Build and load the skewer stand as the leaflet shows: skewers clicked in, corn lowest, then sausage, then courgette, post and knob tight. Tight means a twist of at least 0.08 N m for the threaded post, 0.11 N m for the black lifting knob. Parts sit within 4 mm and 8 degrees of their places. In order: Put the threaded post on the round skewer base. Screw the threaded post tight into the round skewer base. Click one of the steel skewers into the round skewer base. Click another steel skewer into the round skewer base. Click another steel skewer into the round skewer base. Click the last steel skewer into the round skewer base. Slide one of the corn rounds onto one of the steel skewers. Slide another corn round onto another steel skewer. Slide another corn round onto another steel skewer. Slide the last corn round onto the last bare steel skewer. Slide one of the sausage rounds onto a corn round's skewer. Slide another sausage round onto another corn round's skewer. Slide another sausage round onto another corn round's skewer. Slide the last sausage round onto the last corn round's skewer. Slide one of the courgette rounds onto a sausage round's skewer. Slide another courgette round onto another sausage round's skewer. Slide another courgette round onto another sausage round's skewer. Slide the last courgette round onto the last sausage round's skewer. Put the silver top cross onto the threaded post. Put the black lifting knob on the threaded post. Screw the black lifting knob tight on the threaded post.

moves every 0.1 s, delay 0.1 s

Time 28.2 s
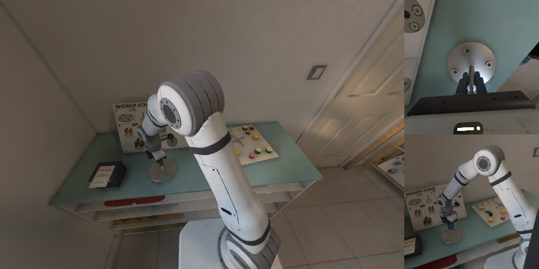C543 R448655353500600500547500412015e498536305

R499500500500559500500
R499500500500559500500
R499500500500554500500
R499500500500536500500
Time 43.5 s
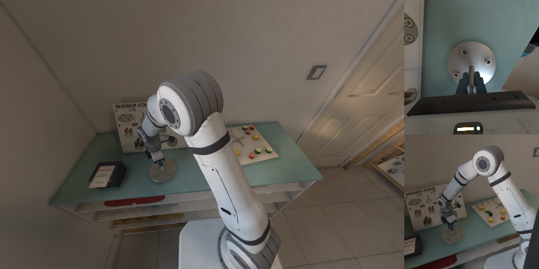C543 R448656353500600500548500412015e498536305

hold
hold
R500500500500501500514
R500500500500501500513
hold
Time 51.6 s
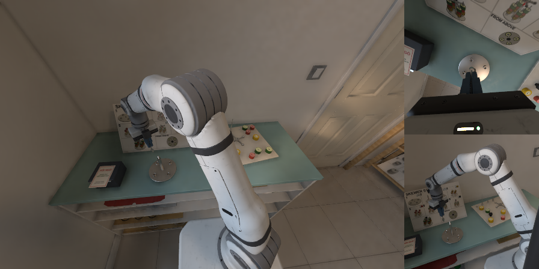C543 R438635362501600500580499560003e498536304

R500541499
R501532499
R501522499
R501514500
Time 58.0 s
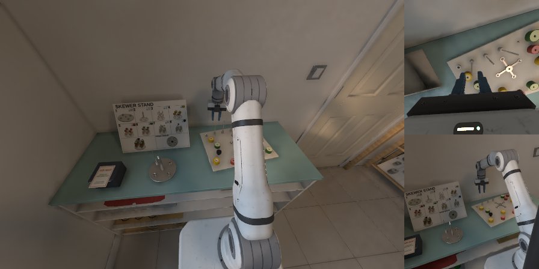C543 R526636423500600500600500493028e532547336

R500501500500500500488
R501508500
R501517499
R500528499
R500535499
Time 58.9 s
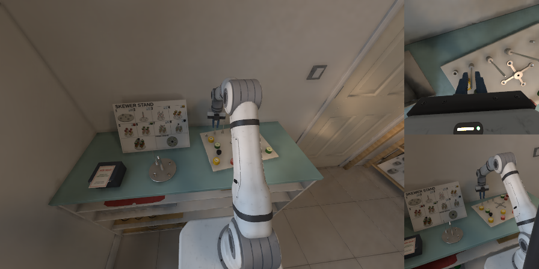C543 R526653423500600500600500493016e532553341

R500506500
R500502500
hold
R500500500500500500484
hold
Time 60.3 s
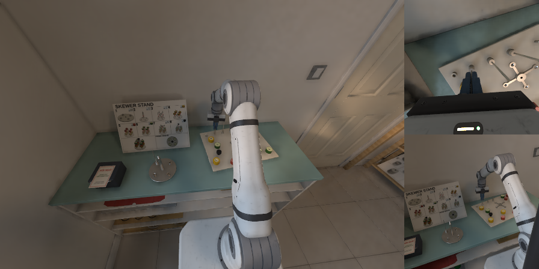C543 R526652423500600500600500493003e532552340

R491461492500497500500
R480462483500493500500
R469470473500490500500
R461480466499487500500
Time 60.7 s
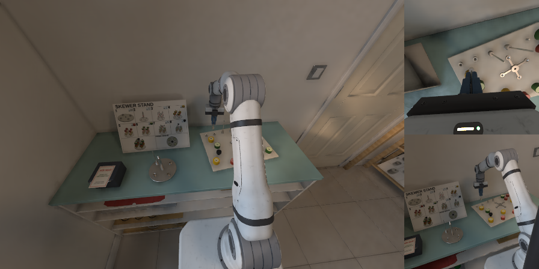C543 R518638417500600501600500501003e529544331

R458486463499486500500
R457490462499484500500
R457490462500484500500
R457489462500484500500
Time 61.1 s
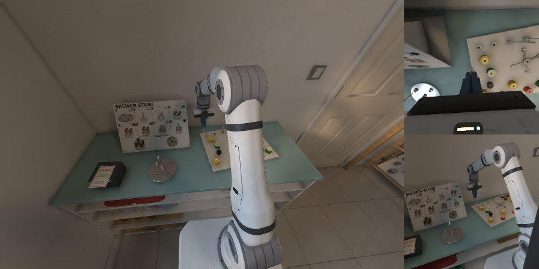C543 R501633402500600500597500522003e523536320

R458489463500484500500
R457489463499484500500
R457489463499485501500
R456489462499487501500
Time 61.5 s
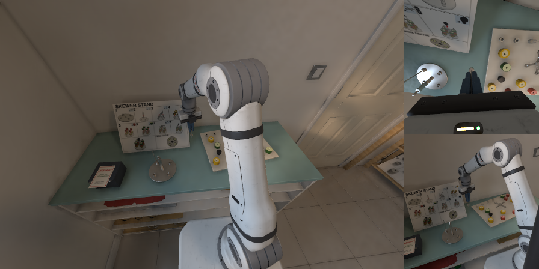C543 R486630389501600500591499541003e519532312

R457489462500490500500
R456491462500494500500
R457493463
R461498466
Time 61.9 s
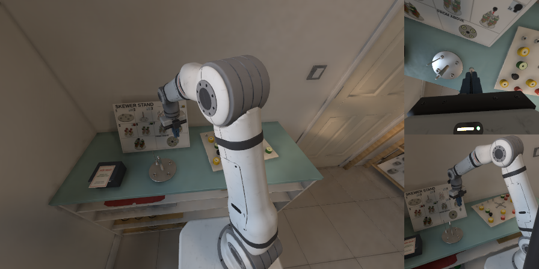C543 R466625372501600500586499552003e514529301

R468504471
R480516481
R490527491
R497538498
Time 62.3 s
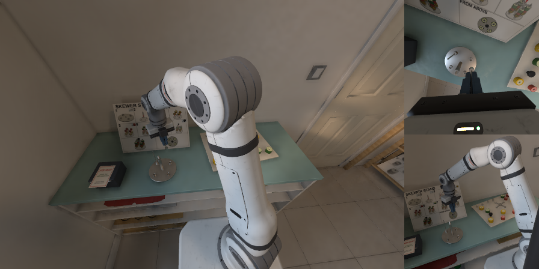C543 R457631363500600500586500551003e510529300

R500544500
R501540500
R502532500
R501521500
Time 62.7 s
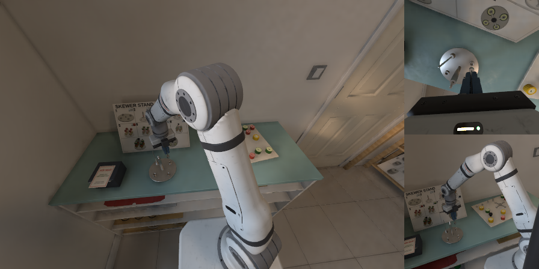C543 R457645363500600500586500551003e506533304

R501514500
R500507501
hold
R500500500
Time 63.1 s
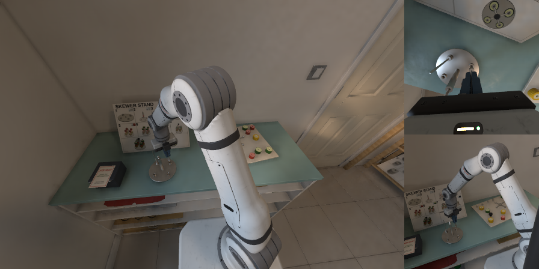C543 R457651363500600500586500551003e504534307

hold
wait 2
R499505500
R499510500
R500513500
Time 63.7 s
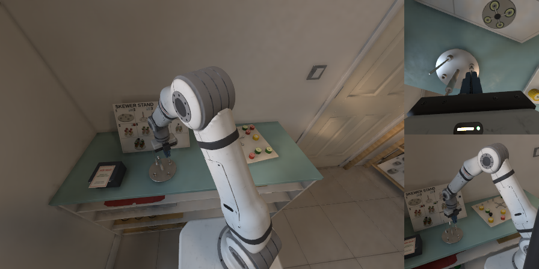C543 R457652363500600500586500551003e503535307

R500511500
R500509499
R500508499
R500505500
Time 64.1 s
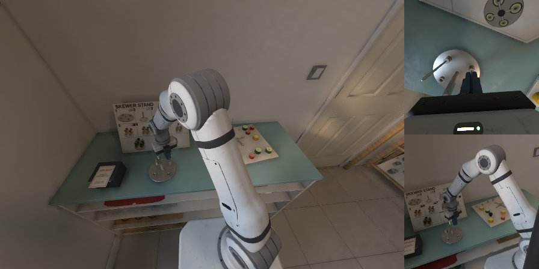C543 R457656363500600500586500551003e502536309

hold
hold
R499500500
hold
hold
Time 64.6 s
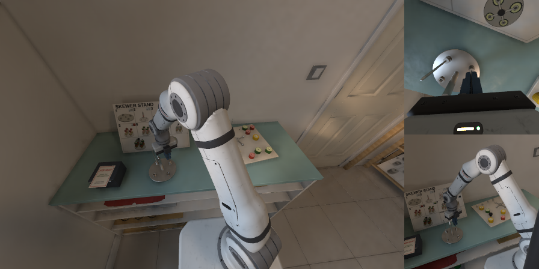C543 R457656363500600500586500551003e502536310

hold
R500500500
hold
hold
hold
R500500500500500500515
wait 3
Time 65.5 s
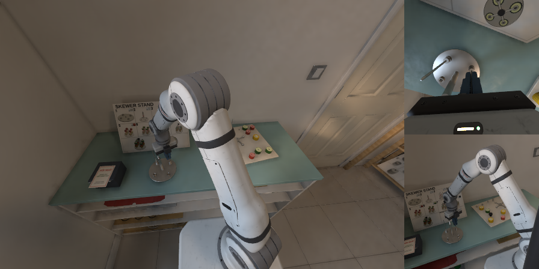C543 R457656363500600500586500551006e502536309

hold
hold
R500498500
R499490500
R499479500
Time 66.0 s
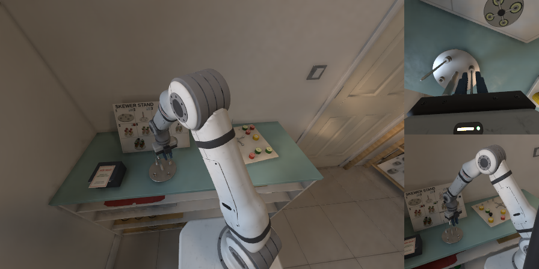C543 R457656363500600500586500551018e502536309

R499463500
R501452501500502500510
R507453505500504500500
R517464512500507500500
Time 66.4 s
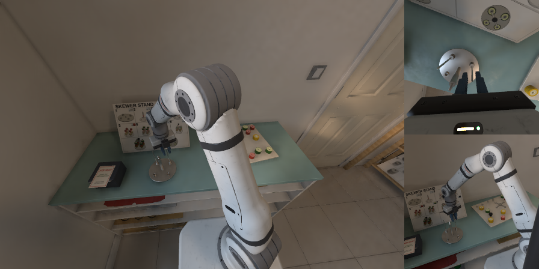C543 R457640363500600500587500550018e508531303

R529479523500510500500
R540491531500512500500
R546497536499513500500
R548499537499514499500
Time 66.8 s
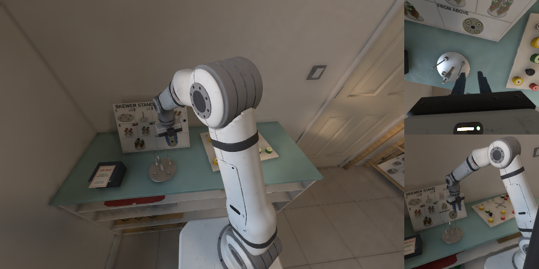C543 R470633373500600500593500537028e515530305

R547499536500515499500
R547499536501515499500
R547499536501516500500
R547499537500516500500
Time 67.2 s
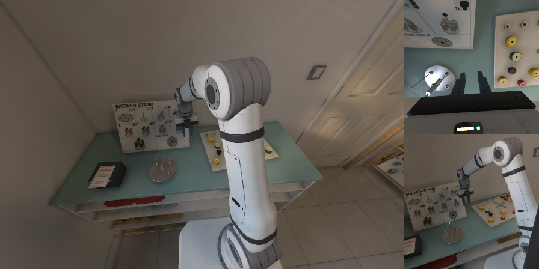C543 R486632386500600500598500520028e519531310

R547499537500515500500
R548499536500514499500
R549498536501513499500
R548498536501512499500
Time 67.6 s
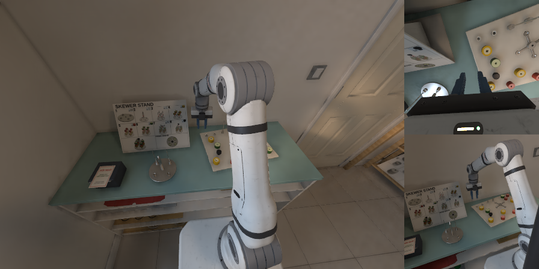C543 R506632401500600499600500499028e525535319

R548498536500510500500
R547499537500507500500
R546499536501504500500
R542501532
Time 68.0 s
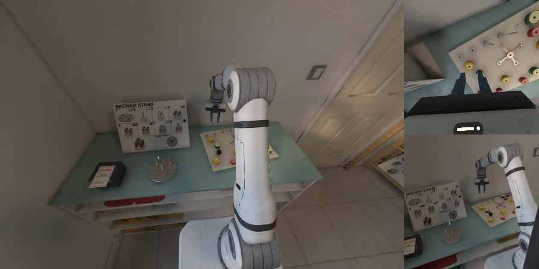C543 R525631416499600499599500485028e533541329

R533505525
R523510518
R512512509500500499500
R505511503
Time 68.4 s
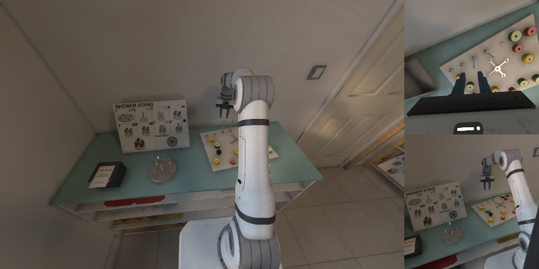C543 R540634427500600500599500483028e539549338

R500507500
hold
hold
hold
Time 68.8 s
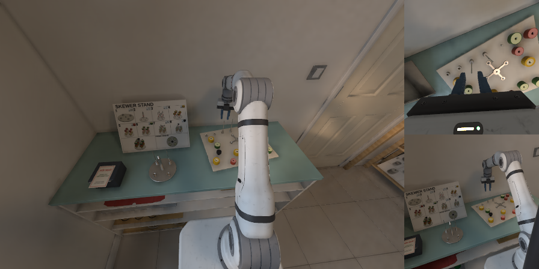C543 R540636427500600500599500483028e539550339

R500508500500500500488
R500517500
R500529500
R500533500
R500533499
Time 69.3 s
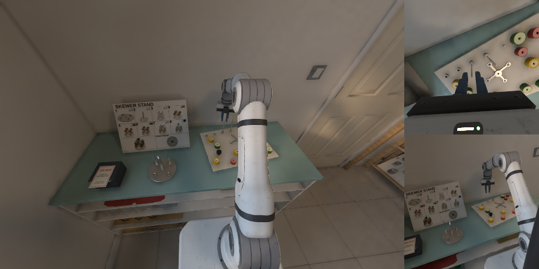C543 R540642427500600500599500483016e539552340

R500527500
R500519500
R500513500
hold
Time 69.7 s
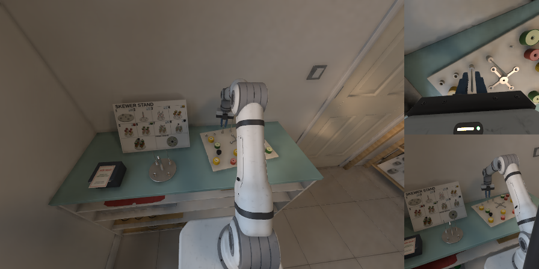C543 R540654427500600500599500483016e539556344

R500501500
hold
R500500500500500500484
hold
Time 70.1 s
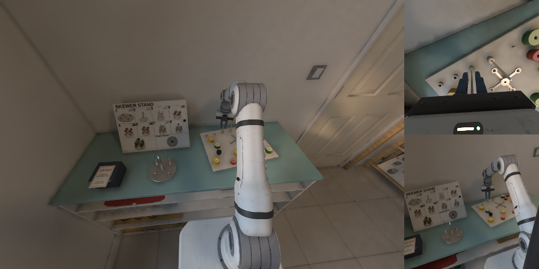C543 R540655427500600500599500483016e539556344

hold
hold
hold
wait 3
R500490499
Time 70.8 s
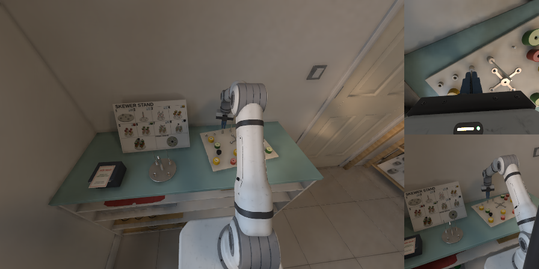C543 R540656427500600500599500483003e539556344

R499480499
R495467496501498500500
R490461491500497500500
R478464482500494500500
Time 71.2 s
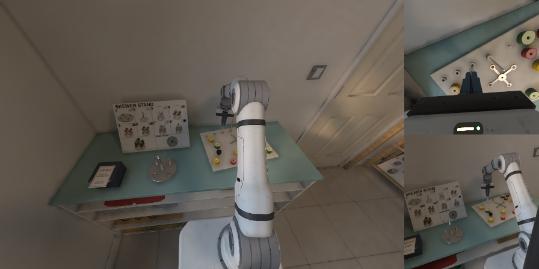C543 R539647426500600501599500485003e538553341

R467473473500491500500
R459484465499488500500
R456489462499487500500
R455492462499486500500
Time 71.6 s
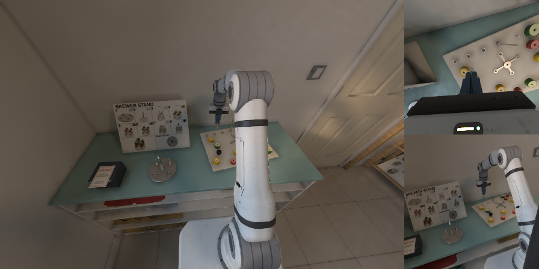C543 R523636413501600500600499500003e531541328

R455492463500485501500
R455492463500485501500
R455492463499484500500
R454492462499484500500
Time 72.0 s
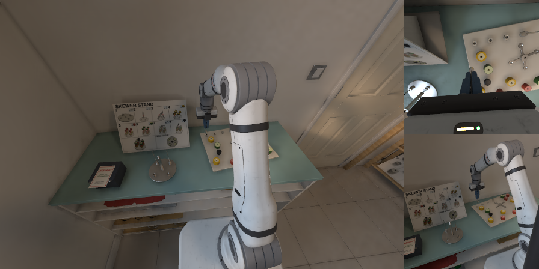C543 R507634400500600501598500518003e527535319

R455492462500483500500
R456492462500484501500
R455492463499484501500
R455493463499485500500
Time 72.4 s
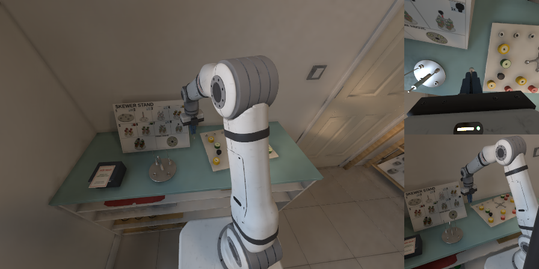C543 R489630385500600501591500541003e521530309

R455493463500485500500
R455493463500486500500
R455493463499487501500
R455493463499488501500
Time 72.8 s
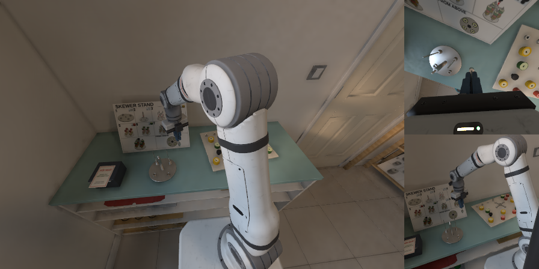C543 R468627368501600500580499560003e515528299

R455492463500490501500
R454492463500493500500
R455494464
R459499466
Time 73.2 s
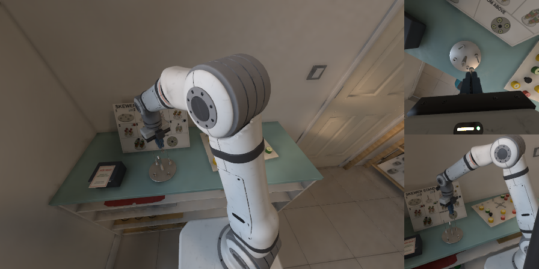C543 R450625353501600501573499568003e510527294

R465505470
R476516480
R487527490
R496539497
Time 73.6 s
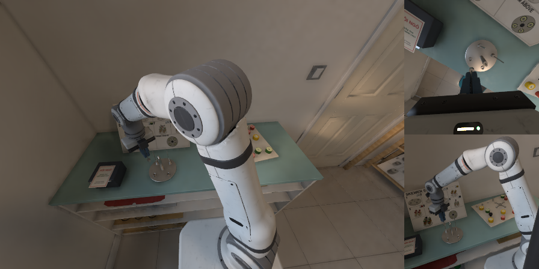C543 R440629345501600500573499568003e506528292

R499545499
R500542500
R500533500
R500522500
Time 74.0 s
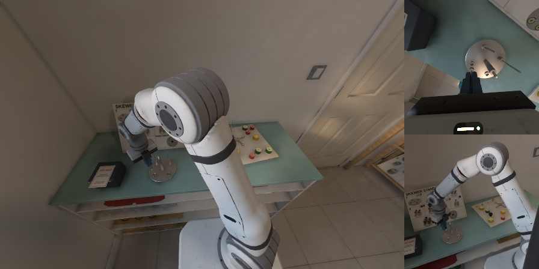C543 R439647344500600500573500568003e498533298

R500514499
R500507500
hold
hold
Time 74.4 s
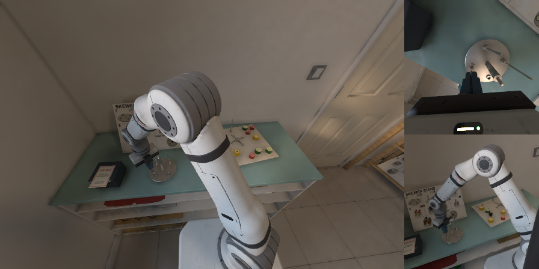C543 R439651344500600500573500568003e496534299

hold
R501505500
R501510500
R501513500
R500511500
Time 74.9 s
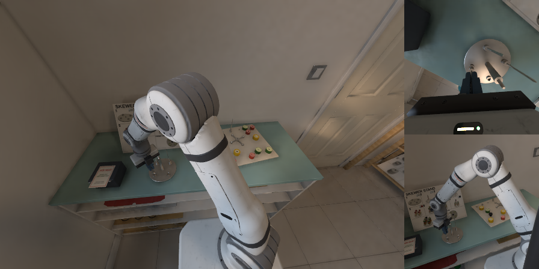C543 R439653344500600500573500568003e496535300

R500509500
R500508500
R500506500
hold
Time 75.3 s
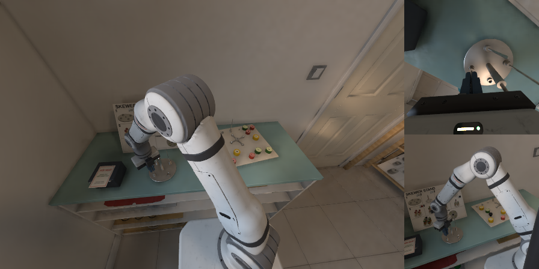C543 R439656344500600500573500568003e494536301

hold
R499500501
hold
hold
hold
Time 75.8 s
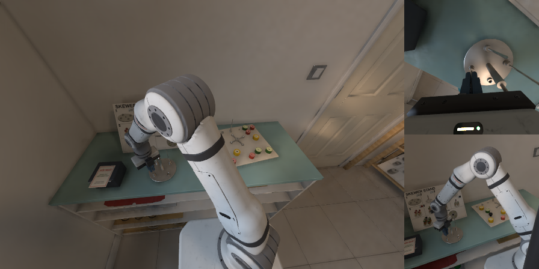C543 R439656344500600500573500568003e494536301

R500500500500500500515
hold
hold
R500500500
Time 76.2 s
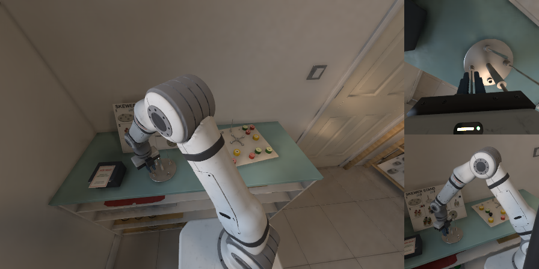C543 R439656344500600500573500568018e494536301

R500497500
R500489500
R500475500
R501459501500501501500
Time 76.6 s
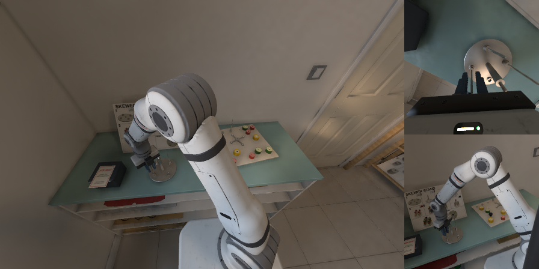C543 R439653344500600500573500568018e495536300

R503450503500502500510
R510454508500504500500
R520468515500507500500
R533484525500510500500
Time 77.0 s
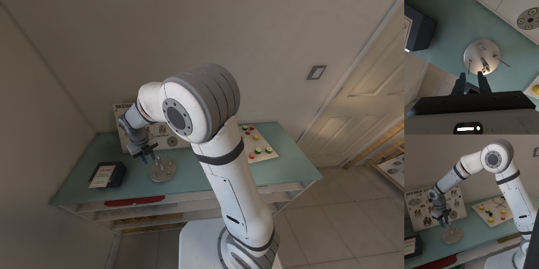C543 R443634347500600500577500564028e505529295

R543494533500511500500
R547498537500512500500
R549498537500513499500
R549498536500515499500
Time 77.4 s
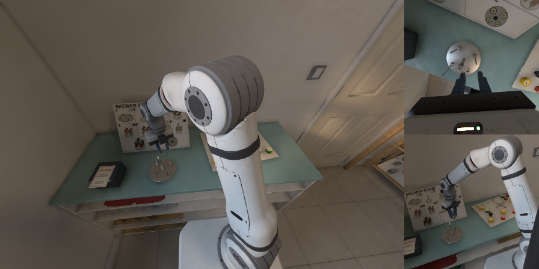C543 R461632361499600500587501550028e512528298

R549499537500515499500
R549499536501516500500
R549499536501516499500
R549498536500516499500
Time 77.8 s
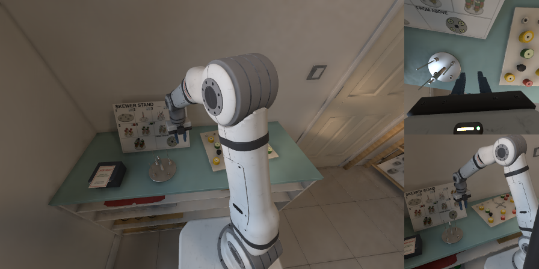C543 R479632374499600500595501533028e517528302

R548499536500515499500
R548499537500516500500
R549498536501516500500
R549499536501515500500
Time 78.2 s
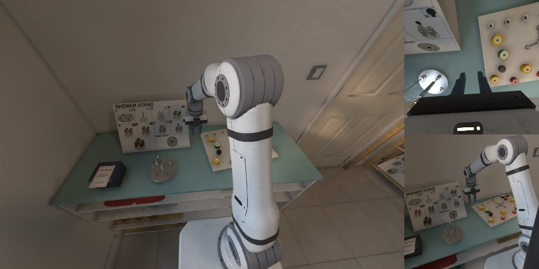C543 R498631389499600500599501511028e523530309

R549499536500514499500
R548499536500514499500
R548499537500513499500
R548498537501512500500
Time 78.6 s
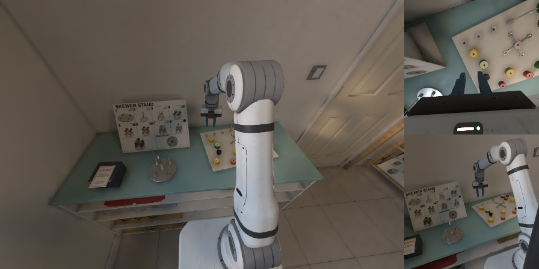C543 R520631405500600500599500489028e531535321

R548498537501511500500
R549499537500509499500
R548499537500507499500
R547500535
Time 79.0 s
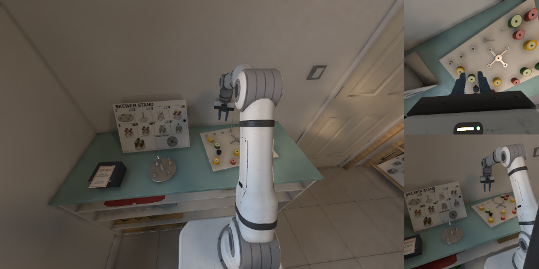C543 R540630420500600499597500476028e539544332

R541502530
R532507523
R521511516
R511513508
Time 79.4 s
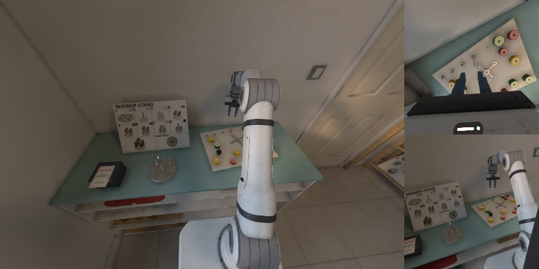C543 R554633430500600500597500475028e545552340

R504511503
hold
hold
hold
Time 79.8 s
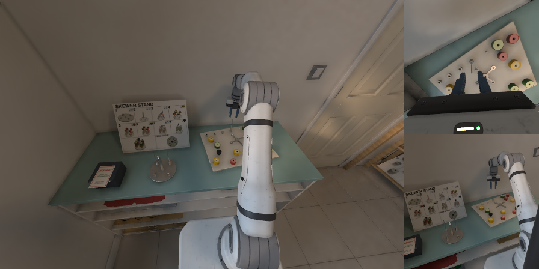C543 R555636431500600500597500475028e545554342

hold
R500508500500500500488
R501518499
R500530499
R500534500
